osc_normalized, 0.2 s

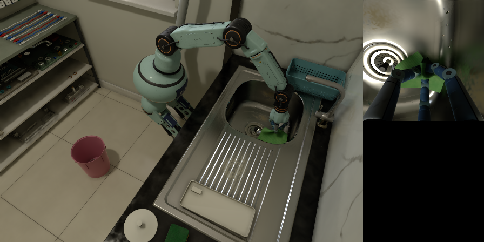R 618 -38 707, 15 0 -99, 86 -50 13, 4, tips 0 -9 146, 11 4 146, -6 8 146. Base. Camera 543 -959 1714, -31 56 -77, 88 47 -1

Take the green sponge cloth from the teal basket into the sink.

[0.005, 0.092, -0.073, -0.003, 0.040, -0.007, 0.67, 0.000, 0.000, 0.000, 0.000, 0.000, 0.000, 0.000, 0.000, 0.000, 0.000, 0.000, 0.000]
